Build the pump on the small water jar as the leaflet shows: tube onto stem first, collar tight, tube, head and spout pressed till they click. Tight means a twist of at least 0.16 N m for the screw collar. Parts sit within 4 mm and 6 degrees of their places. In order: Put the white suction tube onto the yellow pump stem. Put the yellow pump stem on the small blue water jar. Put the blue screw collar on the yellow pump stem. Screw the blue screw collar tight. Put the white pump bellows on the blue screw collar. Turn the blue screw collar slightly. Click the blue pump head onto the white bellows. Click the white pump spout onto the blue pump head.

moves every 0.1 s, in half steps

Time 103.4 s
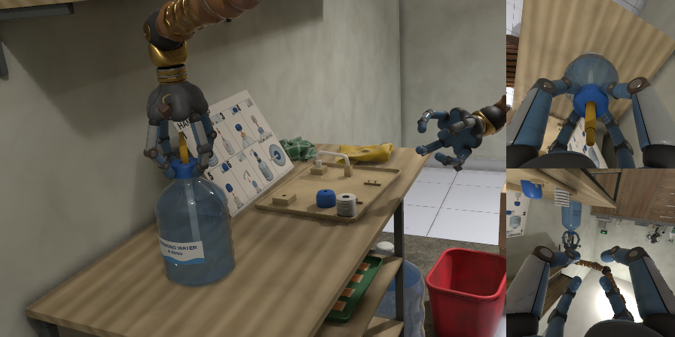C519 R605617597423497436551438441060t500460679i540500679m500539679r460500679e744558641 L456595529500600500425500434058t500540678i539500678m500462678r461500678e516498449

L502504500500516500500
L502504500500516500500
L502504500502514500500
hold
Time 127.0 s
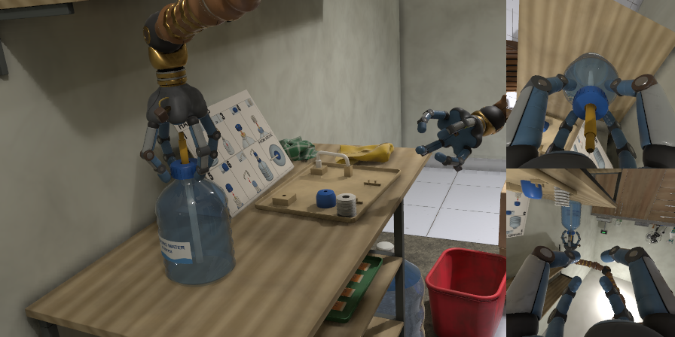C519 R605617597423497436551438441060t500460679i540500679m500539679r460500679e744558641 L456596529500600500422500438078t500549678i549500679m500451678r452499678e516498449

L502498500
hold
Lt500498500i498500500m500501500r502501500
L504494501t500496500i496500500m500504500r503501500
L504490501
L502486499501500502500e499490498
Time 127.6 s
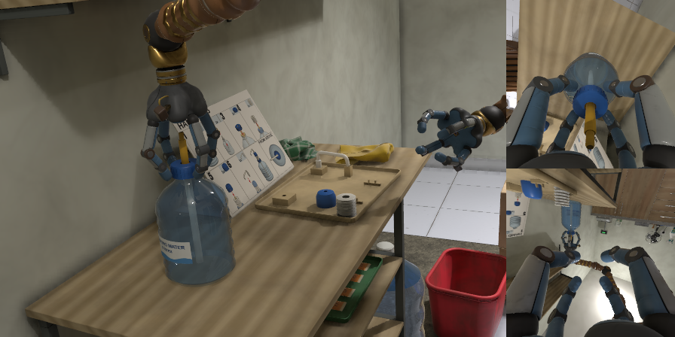C519 R605617597423497436551438441060t500460679i540500679m500539679r460500679e744558641 L456595529500600500422500438072t500545678i545500679m501454678r455500678e516498448

L504480499503500505500t500495499i492500498m499507499r508500499e502488490
L504474499503500505500t500500501i499500500m499500500r501500500e503486488
L502468500502500507500t500496499i494500498m500505499r505500499
L502460500502500507500t500502501i503500501m500498501r497500501
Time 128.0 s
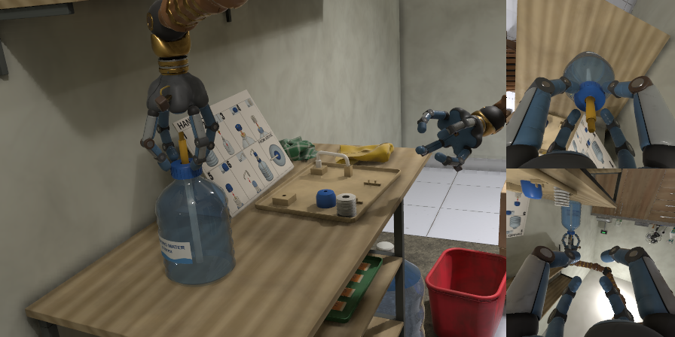C519 R605617597423497436551438441060t500460679i540500679m500539679r460500679e744558641 L455589529495600502422498438066t500542678i541500678m500457678r458500678e517494445

L504452501503498505500i503500501
L504440501503496505500
L504430501503494505500
L504428501503494503500e503464486
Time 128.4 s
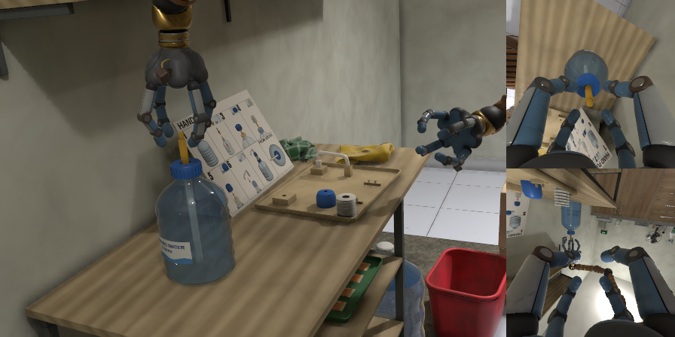C519 R605617597423497436551438441060t500460679i540500679m500539679r460500679e744558641 L456576529491600504424496435069t500544679i544500679m500456679r455500679e519489441

L506438501503494503500e503464488
L509460504503492503500
L518484509502492500500
L537494519500492500500
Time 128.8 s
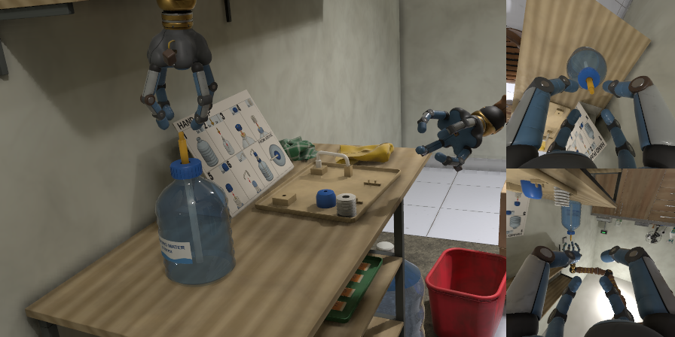C519 R605617597423497436551438441060t500460679i540500679m500539679r460500679e744558641 L458569531489599506428496431069t500544679i544500679m500455679r455500679e520484439

L556498530500492500500
L574500541502492499500
L586500546502492499500e496506507
L589502548500492500500e490502516
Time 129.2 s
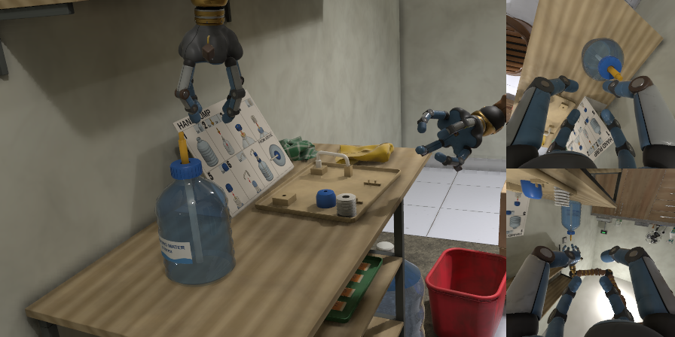C519 R605617597423497436551438441060t500460679i540500679m500539679r460500679e744558641 L475569540489599506433497426069t500544679i544500679m500455679r455500679e520485439

L587504548500492498500e486506523
L579506546500492498500e489518520
L574508543500492498500e488520524
L569514539500490498500e485516527
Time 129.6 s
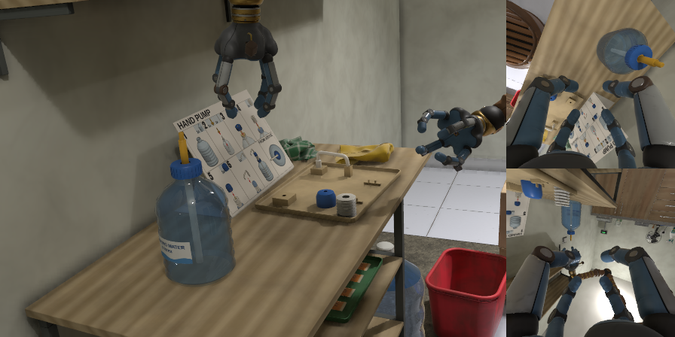C519 R605617597423497436551438441060t500460679i540500679m500539679r460500679e744557641 L492571550489599505438497421069t500544679i544500679m500455679r455500679e517488443

L567518539500490498500
L566524541502492499500
L566530541502492499500
L566534541500490498500
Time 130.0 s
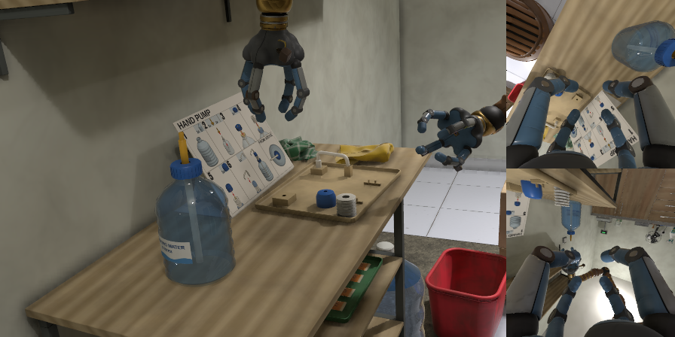C519 R605617597423497436551438441060t500460679i540500679m500539679r460500679e744558642 L506577559489599505444499417069t500544679i544500679m500455679r455500679e514494450

L566536541500490498500
L562540540500490498500
L563544538500492498500e493542548
L563548538502492499500e496544550
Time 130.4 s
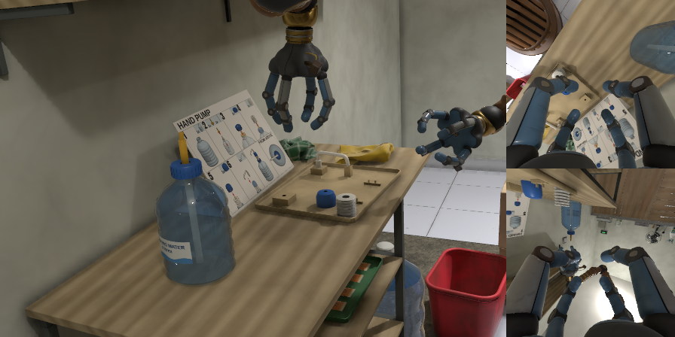C519 R605617597423497436551438441060t500460679i540500679m500539679r460500679e744558641 L520587568490599505451499413069t500544679i544500679m500455679r455500679e512504461

L560548539502490500500
L557552538502490500500
L551554535500490498500
L548556530500492498500
